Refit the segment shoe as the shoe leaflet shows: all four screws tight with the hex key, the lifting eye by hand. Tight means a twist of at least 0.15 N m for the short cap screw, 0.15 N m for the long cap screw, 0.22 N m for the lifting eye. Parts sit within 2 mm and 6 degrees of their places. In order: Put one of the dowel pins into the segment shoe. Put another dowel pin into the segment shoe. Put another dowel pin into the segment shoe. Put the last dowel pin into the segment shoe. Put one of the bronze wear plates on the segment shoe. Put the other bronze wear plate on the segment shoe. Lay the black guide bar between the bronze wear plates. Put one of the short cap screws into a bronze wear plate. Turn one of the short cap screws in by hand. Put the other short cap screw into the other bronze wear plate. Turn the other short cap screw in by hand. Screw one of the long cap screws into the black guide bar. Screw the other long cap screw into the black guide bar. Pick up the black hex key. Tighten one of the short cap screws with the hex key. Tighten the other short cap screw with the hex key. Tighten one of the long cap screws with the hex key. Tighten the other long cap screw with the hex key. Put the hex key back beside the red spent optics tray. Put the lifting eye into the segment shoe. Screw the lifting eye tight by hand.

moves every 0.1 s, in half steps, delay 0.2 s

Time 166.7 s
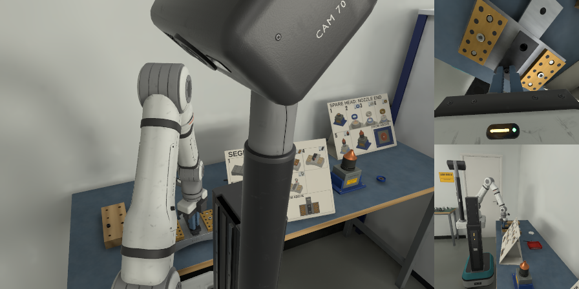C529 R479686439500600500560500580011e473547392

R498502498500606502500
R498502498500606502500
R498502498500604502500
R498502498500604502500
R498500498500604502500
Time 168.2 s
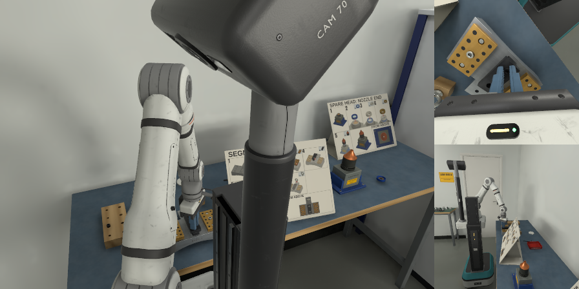C529 R479686439500600500459500409011e473547393

R498500500502606500500
R498500500502598500500
R498500500502562500500
hold
hold
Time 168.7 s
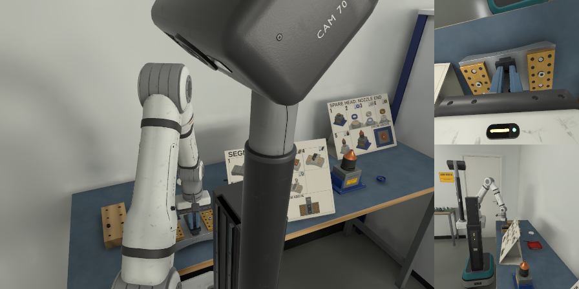C529 R479686439500600500402500481011e473547393

hold
R498500500502500500512
hold
hold
hold
hold
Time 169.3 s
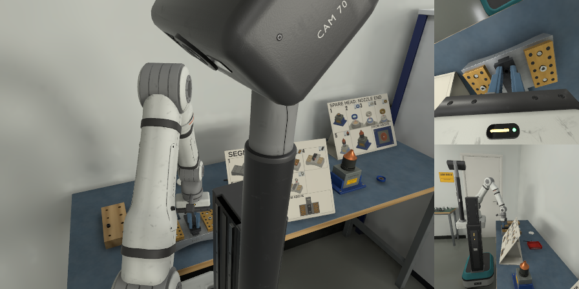C529 R479686439500600500400500491019e473547392

hold
R500492500
R500478500
R494472502500496500509
R486476501500492500500
R474484505500486500500
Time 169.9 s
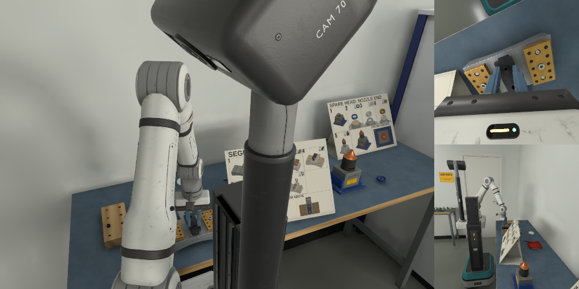C529 R479683439500600501400500491023e473545391

R464488507500480500500
R452488510500474500500
R444486512500468500500
R442486512500464500500
R448488510500462500500
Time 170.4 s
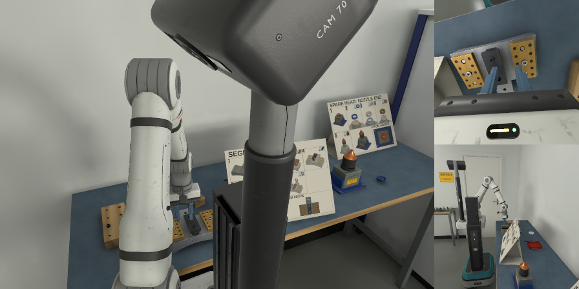C529 R471679440500600501403500476032e468543388

R458490508500462500500
R468492505500462500500
R478496503500462500500
R488498502500462500500
R492500502500464500500
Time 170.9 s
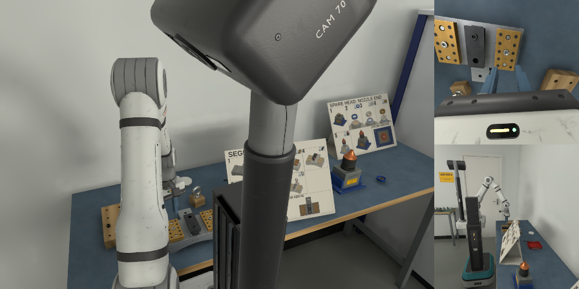C529 R458677443501600501417501444032e462543387

R494500500500464500500
R494500500500462500500
R494500500500462500500
R494500502500462500500
R494502500498462500500
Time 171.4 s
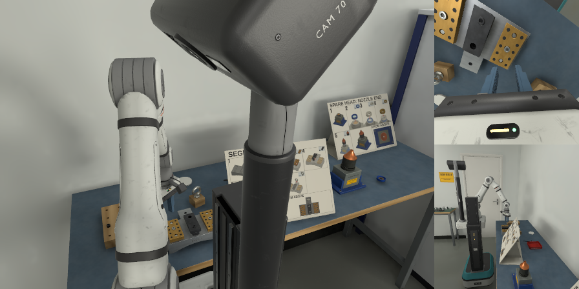C529 R456676443500600501445501416032e461543387

R494500500498462500500
R494500500500462500500
R494500500500464500500
R494500500500464500500
R494500502500462500500
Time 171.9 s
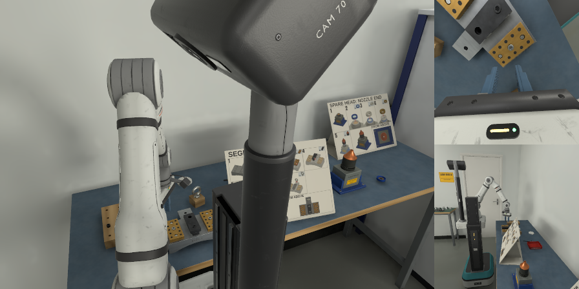C529 R454677443500600500478500402032e460543387

R494500500500462500500
R494500500500462500500
R494500500500462500500
R494502500500462500500
R494502500500464500500
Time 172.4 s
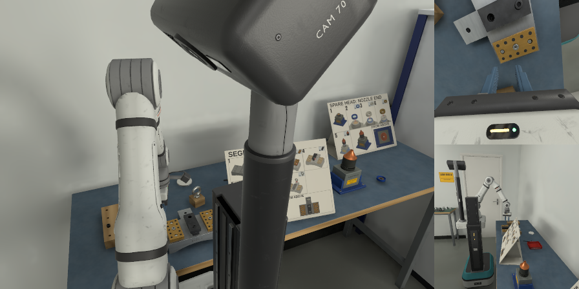C529 R453677443500600500514500401032e459543388

R494500500500464500500
R494500500500462500500
R494500500500462500500
R494500502500462500500
R494500502500462500500
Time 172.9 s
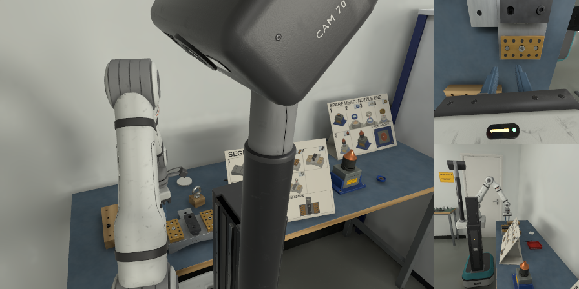C529 R451677443500600500548500412032e459544388

R494500500500462500500
R494500500500462500500
R494500500500462500500
R494500500500464500500
R494500500500464500500
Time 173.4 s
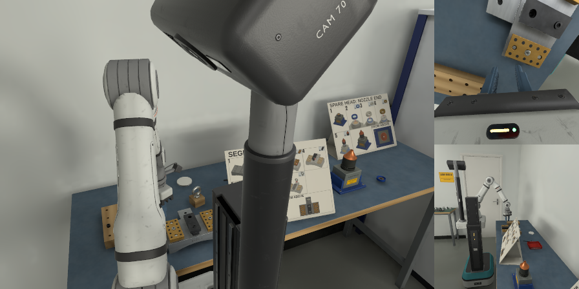C529 R449677444499600500576501435032e458544388

R494500500500462500500
R494500500500462500500
R492500502500462500500
R490502502500462500500
R490502500500462498500
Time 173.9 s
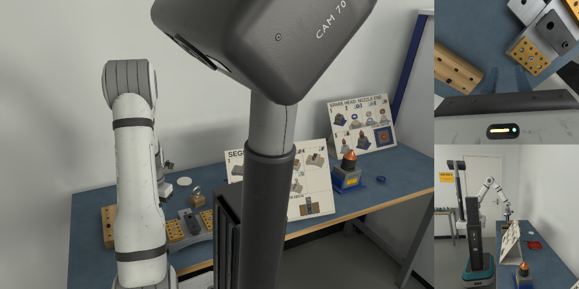C529 R448677444499600500594501465032e457544388

R488500500500462498500
R488498502500462500500
R488500502500464500500
R488500502500464500500
R486500499500462500500
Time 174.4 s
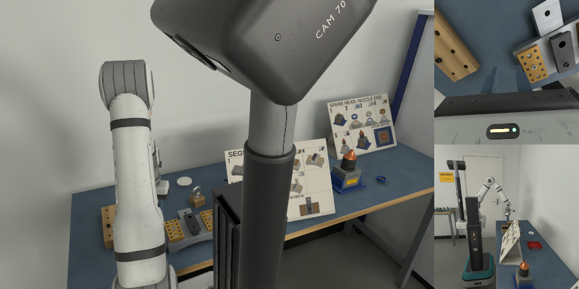C529 R445677444500600500600500501032e455545389

R486500499500462500500
R488500502500462500500
R488500502500462500500
R488500500500462500500
R486500499500464500500
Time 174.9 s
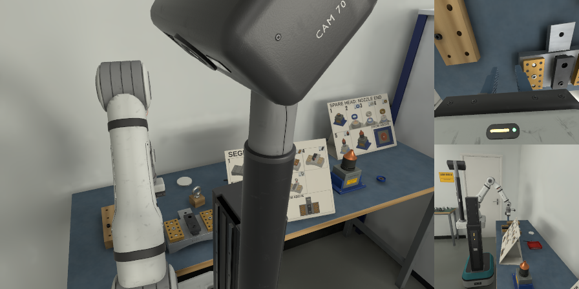C529 R441677444500600500593500536032e454545389

R486500501500464500500
R488500502500462500500
R488500502500462500500
R488500502500462500500
R486502501500462500500
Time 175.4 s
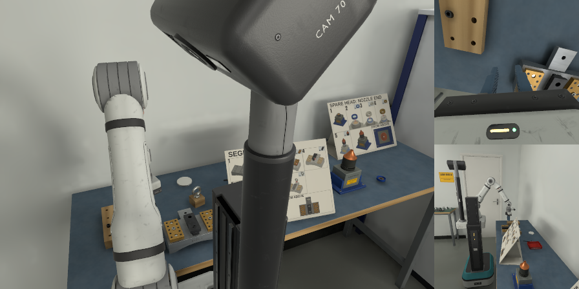C529 R438678445500600499575500566032e452545389

R488502502500462500500
R488500502500462500500
R486500499500464500500
R484500499500464498500
R478500501500462498500
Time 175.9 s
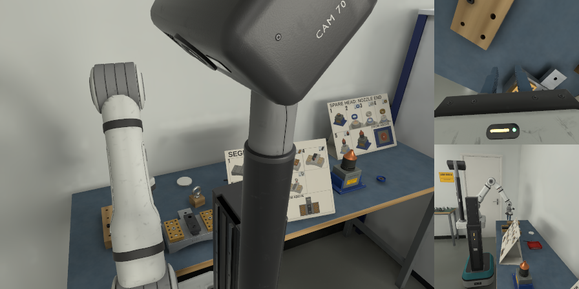C529 R434678445500600499547500588032e450546390

R470502503500462500500
R460502505500462500500
R450502504500462500500
R442504504500462500500
R436506506500462500500
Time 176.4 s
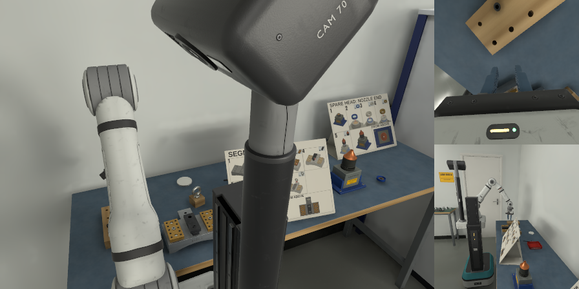C529 R426678446501600500513500599032e446547390

R434504506500464500500
R436504504500464502500
R442504504500468502500
R450504504500472500500
R462510503500478500500
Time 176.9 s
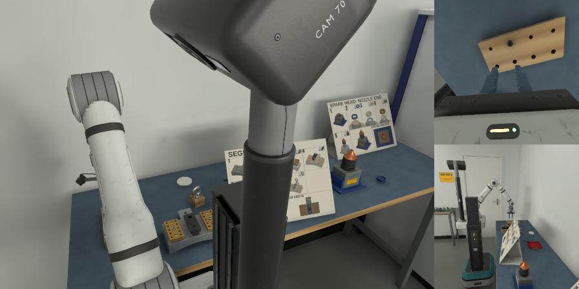C529 R409680447501600500478501598032e437551392

R472520503502484500500
R482526501
R492528502500496502500
R498522500
R502510500500500500500
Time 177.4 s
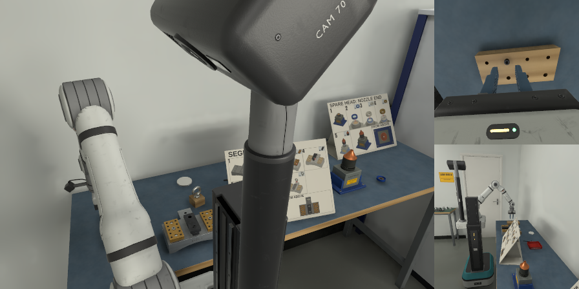C529 R401684448501600500463500593032e431555394

hold
hold
R500500500
R500508500
R500522500500500502500
R500530500
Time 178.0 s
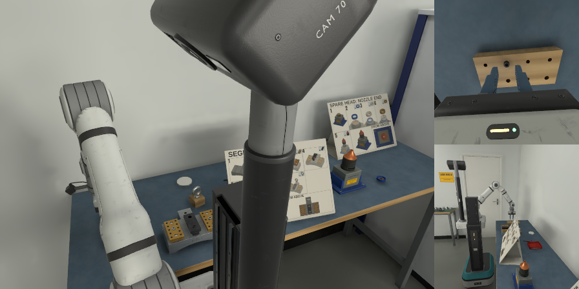C529 R401686448501600500463500593032e430557395

R502530498
R500520498
R500508500
hold
R500500500500500500469
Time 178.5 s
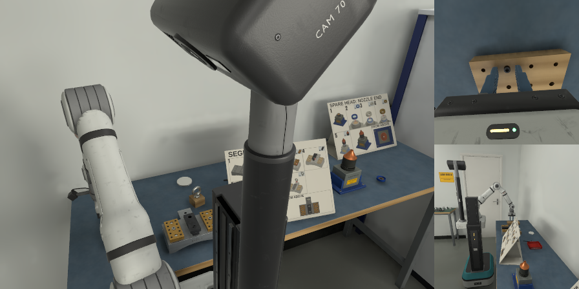C529 R401693448500600500463500593032e429560398

hold
hold
R500500500
hold
hold
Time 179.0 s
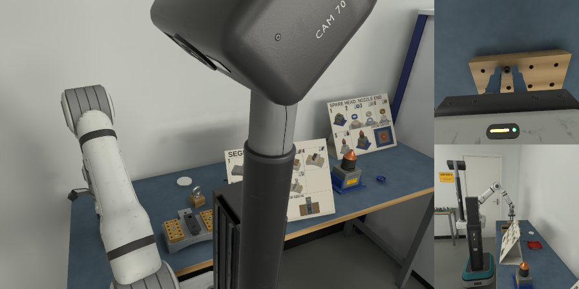C529 R401693448500600500463500593015e429560398

R500498500
R500484500
R500470500
R500456500
R500450500
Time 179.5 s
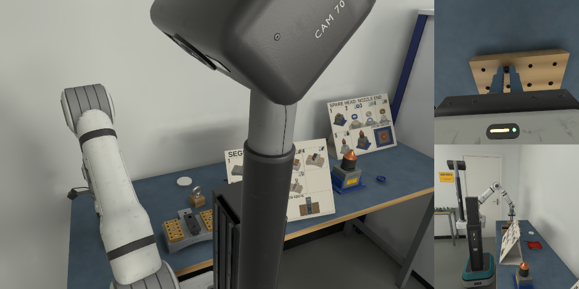C529 R401691448500600500463500593011e429560398

R500458500
R500470500
R500484500
hold
hold
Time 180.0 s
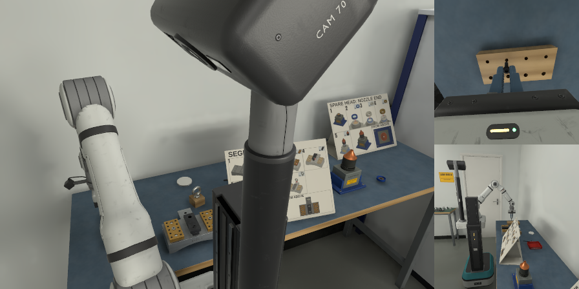C529 R401681448500600500463500593011e432554393

hold
R512494502500494500500
R528484503500488500500
R546474504500484500500
R558468506500480500500
R572464507500474498500
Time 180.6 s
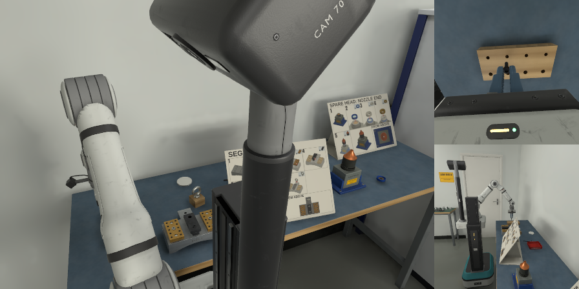C529 R404679448500600500459500591011e434552392

R582462507500468498500
R584466503500468500500
R582470501500472500500
R580478499500472498500
R578482499500472498500
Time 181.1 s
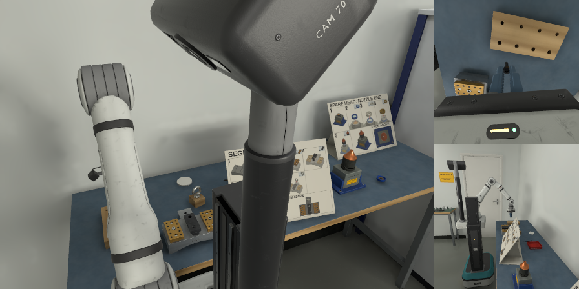C529 R421671450500600500440500580011e446545387

R570490503500476498500
R560496502500480498500
R546500502500484498500
R538502501500486500500
R542504502500484500500
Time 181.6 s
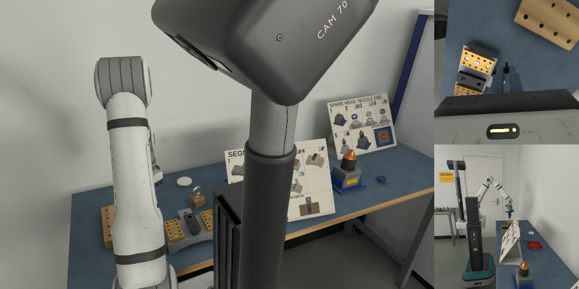C529 R443666450500600500421500561011e456542384

R554506504500482500500
R570508505500478498500
R580510503500474498500
R580512503500472498500
R572514503500476500500
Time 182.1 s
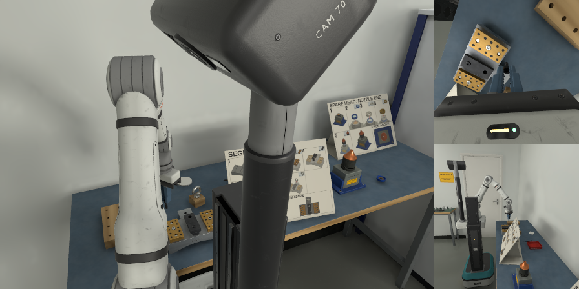C529 R455667450500600500413500549011e462542385

R552520502500482500500
R536526501500488498500
R518526501500494498500
R506522500
R500514500
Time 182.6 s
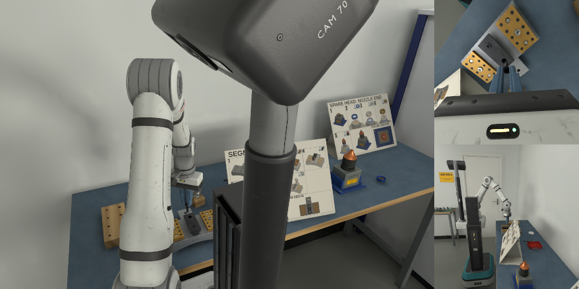C529 R473671451500600500404500529011e469544389

hold
hold
hold
R500502500
R500506500
R502510502
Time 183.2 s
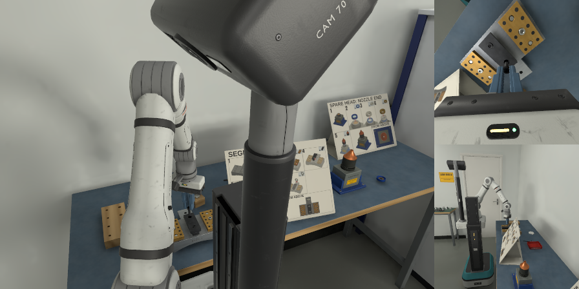C529 R474675451500600500404500528011e470545391

R502512502
R500512500
R500510500
R500510500
R500510500
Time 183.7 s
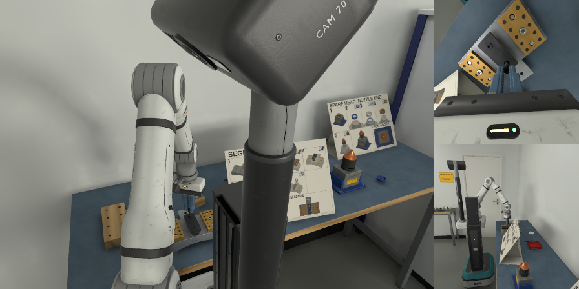C529 R474678451500600500404500528011e470547393

R500510500
R500510500
R500510500
R500510500
R500510500
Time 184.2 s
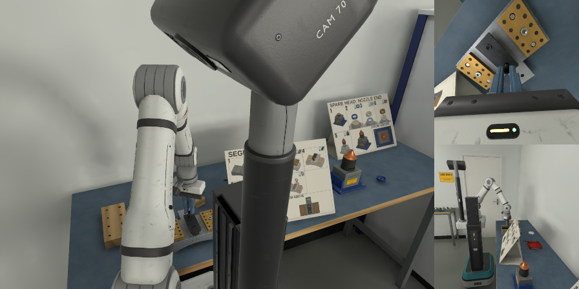C529 R475681451500600500404500528011e470548395

R498510500
R498510500
R500510500
R500510500
R500510500
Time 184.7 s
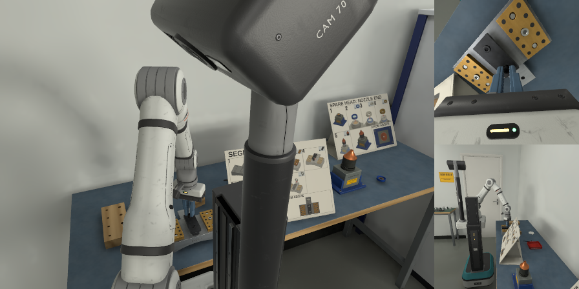C529 R474684451500600500404500528011e470550396

R500506500
hold
hold
R500500500
R500502500500506500500
R500502500500542500500
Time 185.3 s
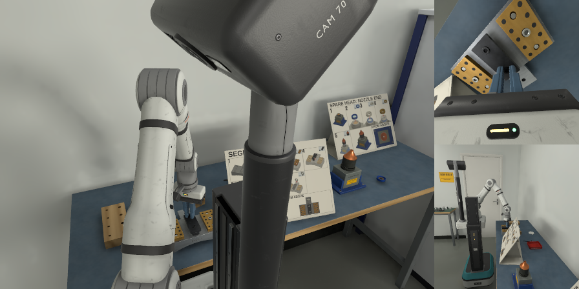C529 R474686451500600500404500528011e470551398

R500502500500582500500
R500502500500600500500
R500502500502604500500
R500502500502606500500
R500502500500606502500
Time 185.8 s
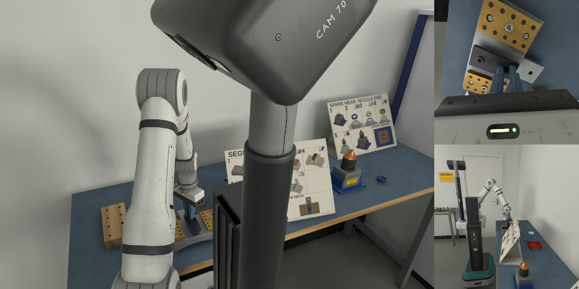C529 R474686451500600500423500563011e470551398

R500502500500604502500
R500502500500604500500
R500502500500606500500
R500502500502606500500
R500502500502604500500
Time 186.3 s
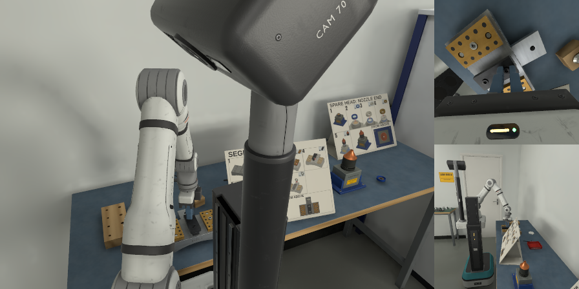C529 R475686451501600500519500598011e470551398

R500502500500604500500
R500502500500606502500
R500502500500606500500
R500502500500604500500
R500502500502604500500
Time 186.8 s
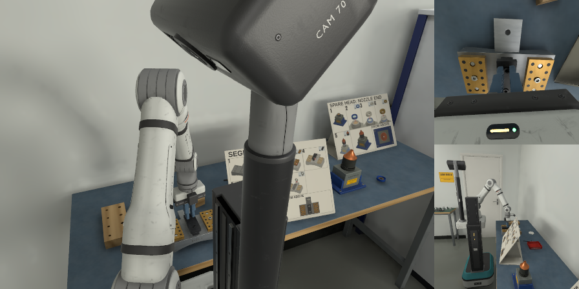C529 R474686451501600500588500548011e470551398

R500502500502604500500
R500502500500604502500
R500502500500604502500
R500500500500606500500
R500500500500606500500
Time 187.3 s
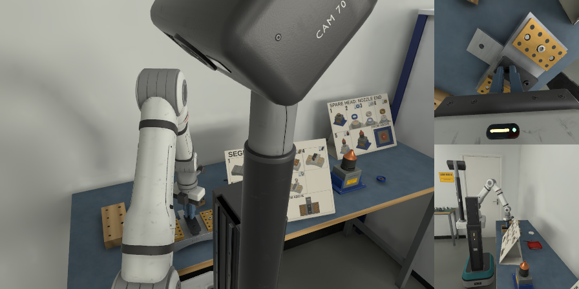C529 R474686451500600499584499446011e470551398

R500500500502604500500
R500500500502604500500
R500500500500604500500
R500500500500604502500
R500500500502602500500
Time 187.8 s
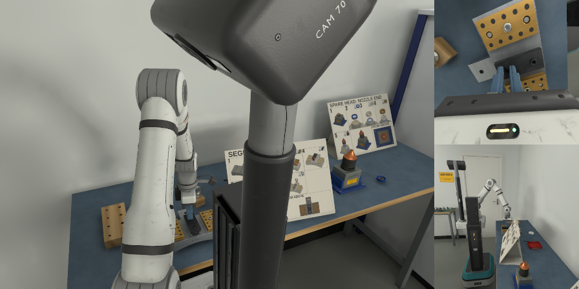C529 R474686451500600500502500400011e470551398

R500500500502602500500
R500500500500604500500
R500500500500604500500
R500500500502596500500
R500500500500560500500
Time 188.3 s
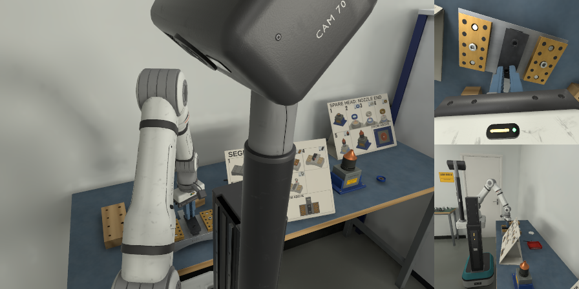C529 R474686451500600500418500442011e470551398

R500500500500522500500
hold
hold
R500500500500500500512
hold
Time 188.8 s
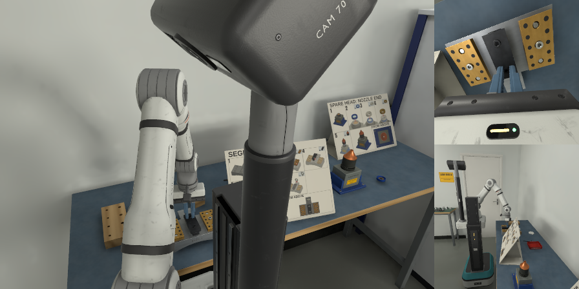C529 R474686451500600500401500485011e470551398

hold
hold
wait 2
R500498500
R500484500
R498472500
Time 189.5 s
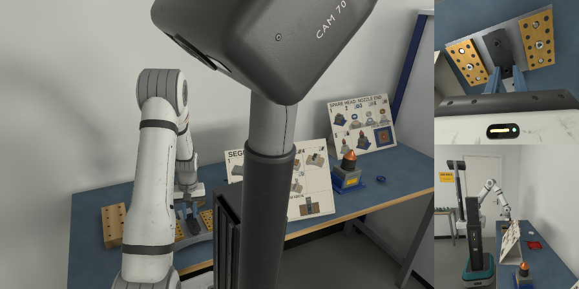C529 R474686451500600500401500485023e470551398

R490472506500494500500
R482478513500490500500
R471484523500484500500
R463486527500478500500
R457486530500474500500
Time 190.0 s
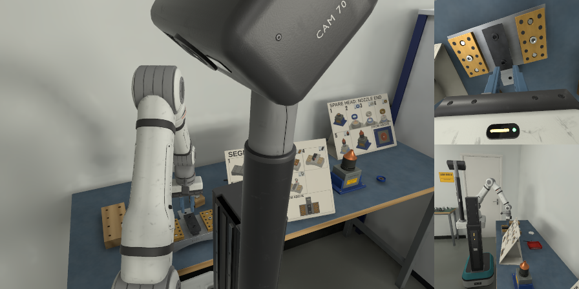C529 R473681452500600500402500481023e469549395

R455488530500474500500
R463492525500476500500
R471496517500480500500
R478498513500484502500
R480500511500484502500
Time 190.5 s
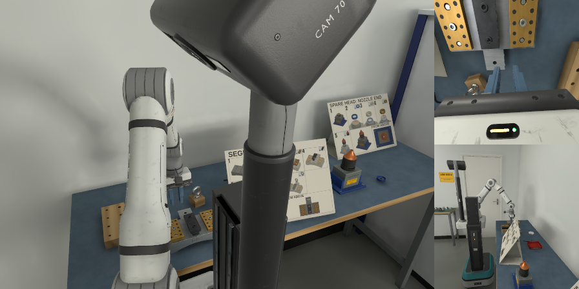C529 R462677460500600500408500460023e464550397

R478500513500480500500
R473498515500476500500
R471498517500470500500
R471500519500466500500
R471500519500464500500
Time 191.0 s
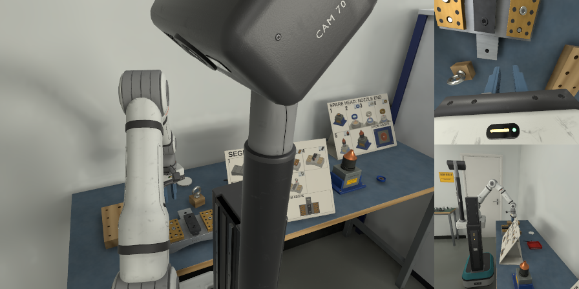C529 R456677464500600500417500444023e461552399

R471500519502464500500
R473500519502464500500
R471500521500464500500
R467502521500462500500
R463502525500462500500
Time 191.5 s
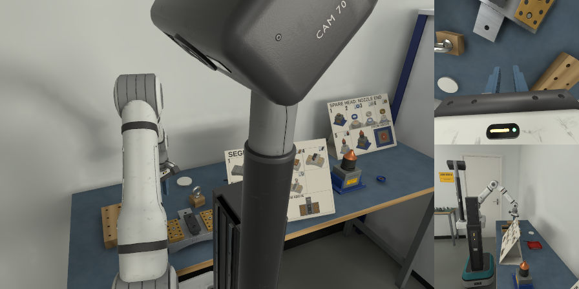C529 R447677470500600500443500418023e457555402

R455500528500464500500
R447500534500464500500
R439502538500466500500
R435502540500468500500
R439502538500472500500
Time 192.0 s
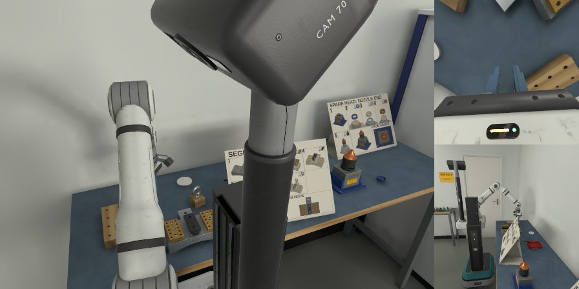C529 R437678477500600500472500404023e451560406

R447502532500476502500
R461500525500482502500
R475500515502490500500
R486500507502496500500
hold
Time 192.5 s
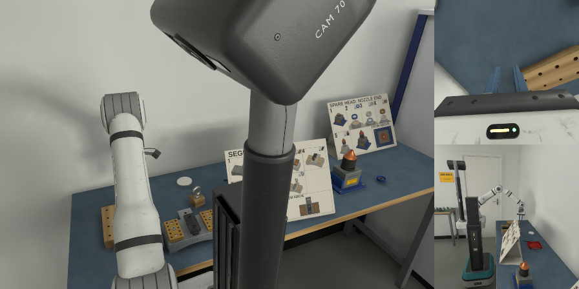C529 R422678487500600499497499400023e444568411

hold
hold
B499500500
B495500500
B490500501
B485500502
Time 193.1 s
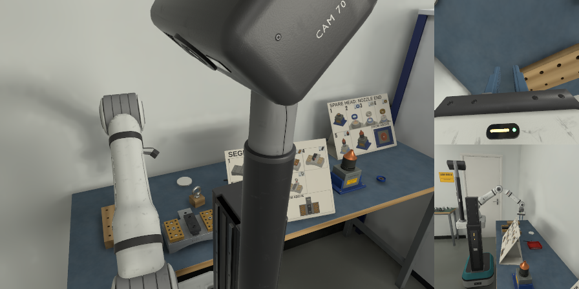C529 R421678487500600500498500400023e443569412

B480500503
B475500504
B470500505
B466500506
B462499507
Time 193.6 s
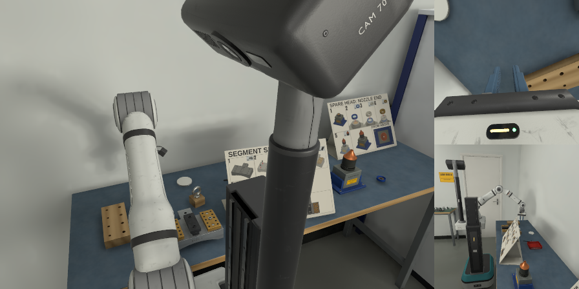C529 R429678491500600500498500400023e451569415

B459499508
B455499507
B452499506
B450499506
B449499506
